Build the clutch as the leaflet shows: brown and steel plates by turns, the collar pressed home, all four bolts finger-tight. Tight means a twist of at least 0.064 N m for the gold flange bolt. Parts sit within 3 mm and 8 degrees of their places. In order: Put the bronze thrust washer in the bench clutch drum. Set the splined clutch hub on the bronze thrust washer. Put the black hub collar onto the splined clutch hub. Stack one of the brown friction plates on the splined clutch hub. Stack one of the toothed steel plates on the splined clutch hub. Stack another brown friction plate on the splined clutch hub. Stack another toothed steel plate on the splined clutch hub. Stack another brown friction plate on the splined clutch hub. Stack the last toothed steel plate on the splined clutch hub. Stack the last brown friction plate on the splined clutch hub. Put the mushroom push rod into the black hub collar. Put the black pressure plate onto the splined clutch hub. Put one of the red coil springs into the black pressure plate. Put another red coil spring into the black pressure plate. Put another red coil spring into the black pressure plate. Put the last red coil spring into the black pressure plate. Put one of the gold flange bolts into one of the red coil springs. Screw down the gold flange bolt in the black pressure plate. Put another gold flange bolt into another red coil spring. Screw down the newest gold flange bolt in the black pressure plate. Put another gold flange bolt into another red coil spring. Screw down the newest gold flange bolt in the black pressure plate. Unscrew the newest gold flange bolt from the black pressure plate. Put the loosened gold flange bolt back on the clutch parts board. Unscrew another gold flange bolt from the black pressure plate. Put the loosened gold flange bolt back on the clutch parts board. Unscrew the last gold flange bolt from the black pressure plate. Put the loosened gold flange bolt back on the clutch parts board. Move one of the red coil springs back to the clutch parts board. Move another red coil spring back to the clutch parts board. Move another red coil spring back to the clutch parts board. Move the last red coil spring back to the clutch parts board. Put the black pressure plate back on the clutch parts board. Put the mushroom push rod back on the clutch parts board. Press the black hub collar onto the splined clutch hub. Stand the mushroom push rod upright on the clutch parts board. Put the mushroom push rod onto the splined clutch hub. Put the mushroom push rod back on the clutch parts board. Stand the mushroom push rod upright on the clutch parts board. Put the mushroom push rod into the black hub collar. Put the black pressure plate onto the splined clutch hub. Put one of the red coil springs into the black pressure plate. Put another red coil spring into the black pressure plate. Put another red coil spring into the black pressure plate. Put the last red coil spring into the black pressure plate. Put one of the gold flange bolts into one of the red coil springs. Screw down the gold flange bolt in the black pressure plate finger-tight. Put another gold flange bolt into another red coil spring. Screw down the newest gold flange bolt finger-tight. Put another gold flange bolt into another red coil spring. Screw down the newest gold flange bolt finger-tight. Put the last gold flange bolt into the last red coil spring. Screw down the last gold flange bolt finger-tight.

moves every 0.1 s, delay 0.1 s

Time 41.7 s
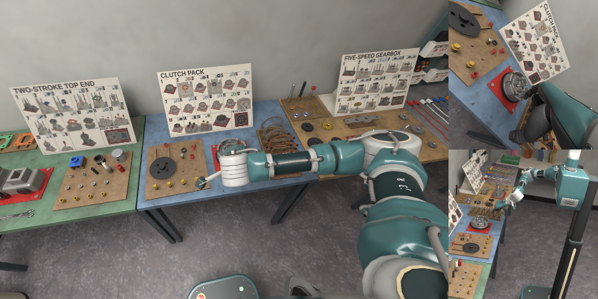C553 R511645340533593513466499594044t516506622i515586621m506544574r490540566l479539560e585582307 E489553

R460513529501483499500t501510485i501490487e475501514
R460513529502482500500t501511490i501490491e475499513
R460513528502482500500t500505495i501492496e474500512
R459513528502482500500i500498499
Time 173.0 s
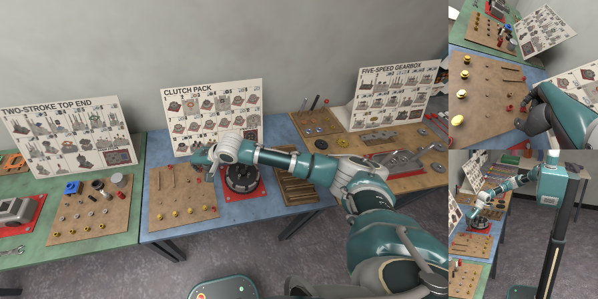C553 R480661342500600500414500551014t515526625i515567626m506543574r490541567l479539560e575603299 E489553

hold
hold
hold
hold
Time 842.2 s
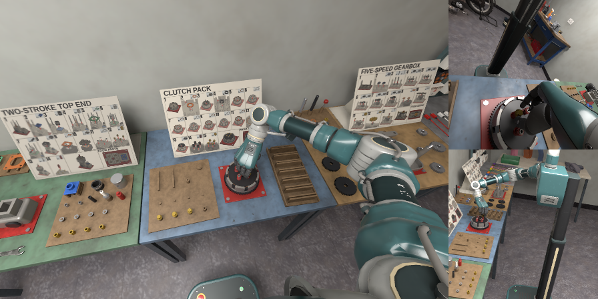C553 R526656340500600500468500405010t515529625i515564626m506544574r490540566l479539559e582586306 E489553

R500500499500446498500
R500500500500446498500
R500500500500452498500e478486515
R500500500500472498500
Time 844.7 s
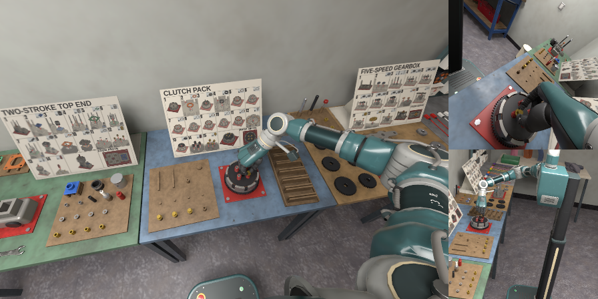C553 R526656340501600499403501474001t514535624i517557626m506544566r490541559l479540553e600582294 E489553

R499500498501539500500m500500497r500501498l500501499
R499500498501537500500
R498500498501535501500e510503485
R498500497501533501500t503512496m500501499r499501499l500501499e506516482
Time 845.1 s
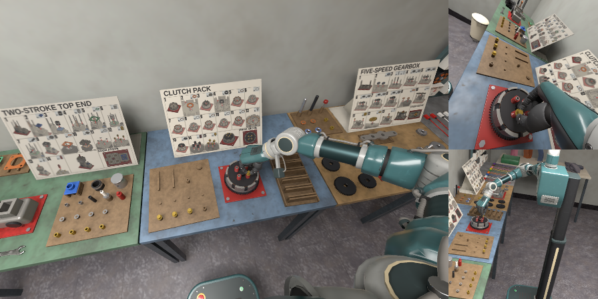C553 R526656341501600500408501540001t514535624i517557625m507544563r490542556l478541551e608578285 E489553

R498500498500535500500e502527479
R497500498500539500500e496537477
R498500499501543500500e490543477
R499500499501549500500
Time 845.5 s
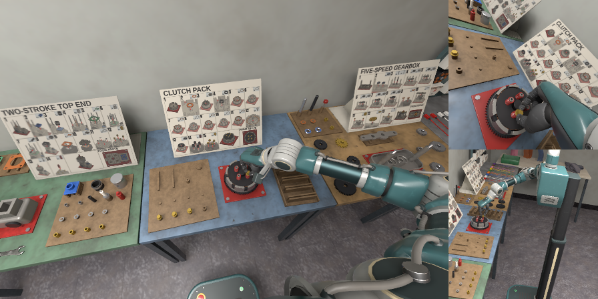C553 R526656340500600499442501581001t514535624i517556625m507545562r490543556l478542551e607593276 E489553

R499500499501554500500t505513497
R498499499501556500500
R498500499500556500500
R498500499499556500500e446540508
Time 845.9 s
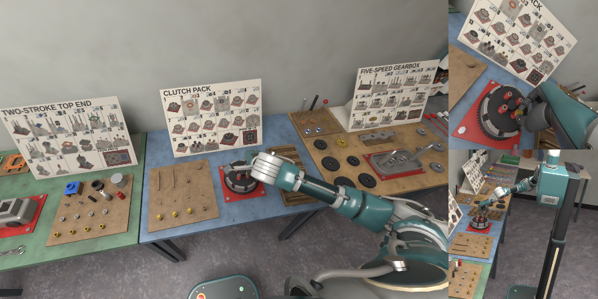C553 R526656341499600501516499599001t514535625i517557625m507545562r489543556l478542551e591612274 E489553

R498500498499554499500
R498500498500535499500
R498500498500514499500
R498500498499503499500
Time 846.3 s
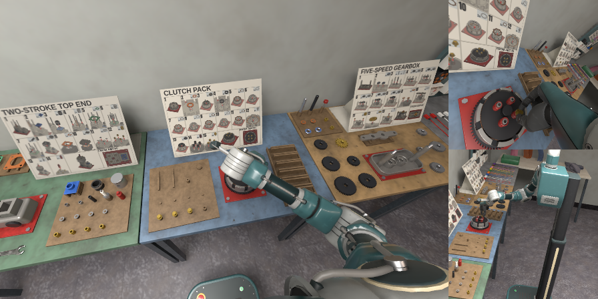C553 R527656340499600501571500571001t514535625i516557626m507545562r489543556l478542551e577621276 E489553

R498500499
Rt504510497i501491497
R498500499499497499500t501504499i500497499
R499500499499492499500t500499500i500501500
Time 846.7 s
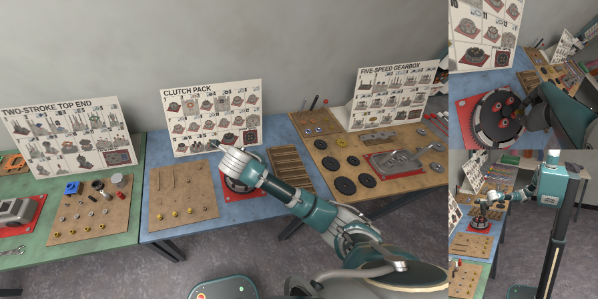C553 R526656341500600500571500570001t514535625i516558626m507545562r489543556l478542551e576621277 E489553

R499500499500476500500i500501500
R499499499500458500500t500498500i500501500e546473494
R500498498499448500500t501498500i500502500
R500499498499446500500t500495500i499504500m500500501r500500501l500500501
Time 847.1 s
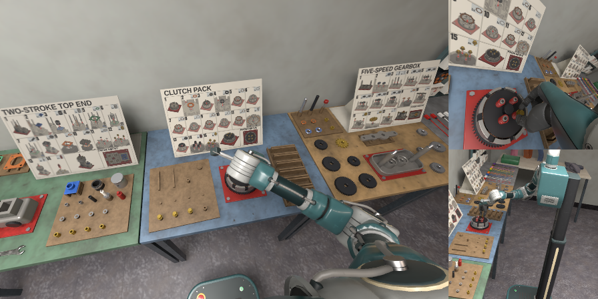C553 R526656341501600500534500594005t514533625i516559626m507545562r489543556l478542551e592611275 E489553

R499500497499445500500i499504500m500499505r500500503l501498504
R499499498500446500500t500497500m500499504r501497505l500499503
R499499499500450501500t501500500m500499507r500498506l500499504e527456508
R499499499499455501500m500500505r500499503l500500503
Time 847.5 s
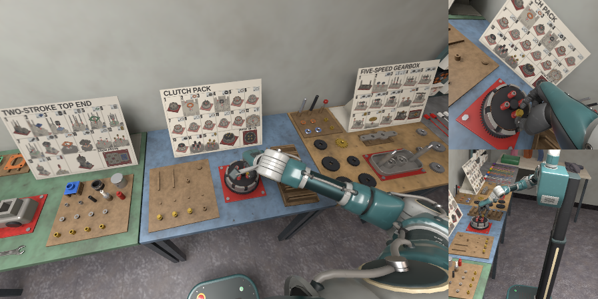C553 R526656340502600500457501590010t514529625i515564626m507544566r490541560l478541554e606594275 E489553

R500499499499459501500r500500502l501500503e510464517
R500499499500462501500m500500502r500500502e504466521
R501499500500465500500m500500502l500500502
R501499499499465500500m500500502r500500502
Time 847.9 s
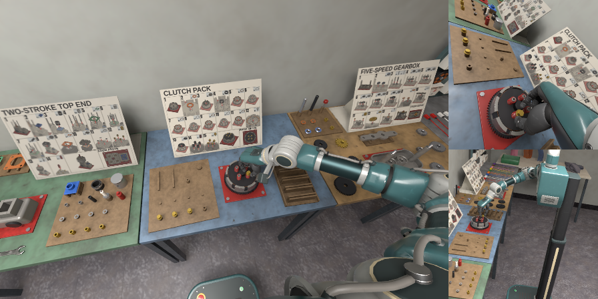C553 R526656340501600500417501556010t515529625i515564626m507544571r490540563l478540557e608583281 E489553

R499499499499463501500m499500502r500500502
R498499499499461501500r500500502l501499501
R499499499500456500500m500500501
R499499499500451500500m500500501e473508526
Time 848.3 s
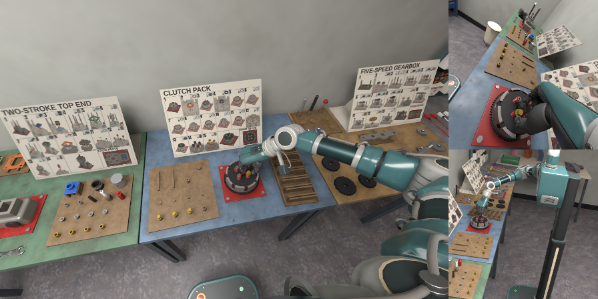C553 R526656340501600499400501497010t515529625i515564626m506544573r490540566l478540559e602584290 E489553

R499499499499448500500
R499499499499446499500
R499500498500445499500
R499500499500446499500e461496530
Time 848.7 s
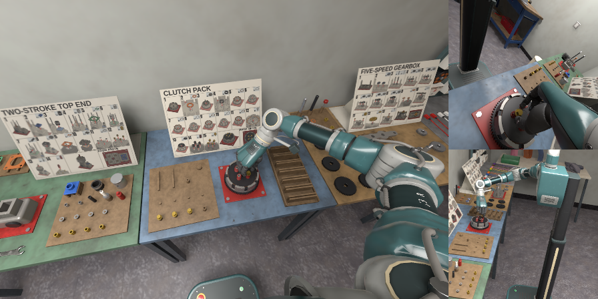C553 R526656340500600500424500435009t515529625i515564626m506544574r490540566l479539559e591586299 E489553

R500500499500446498500
R501499500500446498500e465492523
R500500499500446498500
R500500499500446498500
